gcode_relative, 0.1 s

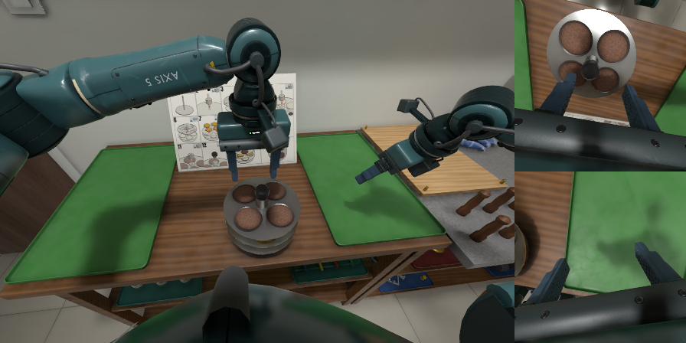R 421 -329 152, 38 14 -91, 35 -94 0, 90. L 391 -32 210, 0 0 -100, 0 100 0, 64. Base. Camera 111 -9 479, 72 -8 -69, -11 -99 0

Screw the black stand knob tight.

T2 G91 G1 X-2.7 Y20.4 Z9.3 A0.0 B0.0 C0.0 S90.4
